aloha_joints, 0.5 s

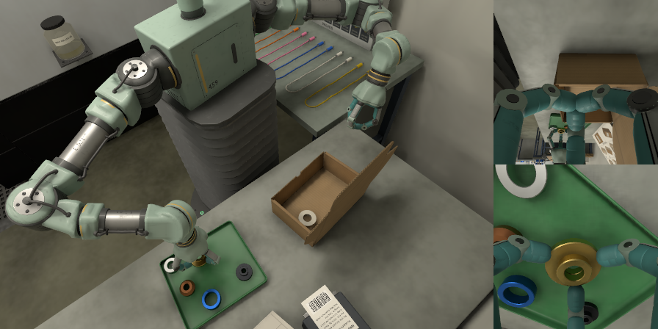R joints 73 74 -96 123 -133 88 122, 353 -375 44, 0 -1 -100, 11 99 -1, 46, tips 0 -34 135, 25 15 133, -25 15 133. L joints 63 61 -64 115 -109 90 52, 430 220 150, 0 -47 -88, 87 44 -23, 0, tips 0 7 132, 6 -3 133, -5 -3 133. Torso joints 365. Base. Camera 719 -405 869, -49 34 -80, 68 72 -12
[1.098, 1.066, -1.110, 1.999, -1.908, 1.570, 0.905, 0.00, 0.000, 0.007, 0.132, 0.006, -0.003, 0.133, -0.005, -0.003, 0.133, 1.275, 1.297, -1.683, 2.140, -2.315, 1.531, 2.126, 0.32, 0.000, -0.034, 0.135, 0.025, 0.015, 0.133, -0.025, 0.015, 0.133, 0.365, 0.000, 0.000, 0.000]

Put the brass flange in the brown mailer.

[1.094, 1.066, -1.111, 1.999, -1.910, 1.567, 0.905, 0.00, 0.000, -0.002, 0.125, -0.008, 0.004, 0.122, 0.009, 0.005, 0.122, 1.358, 0.994, -1.669, 2.157, -2.342, 1.693, 2.262, 0.22, 0.000, -0.021, 0.130, 0.010, 0.006, 0.123, -0.009, 0.006, 0.122, 0.367, 0.000, 0.000, 0.000]
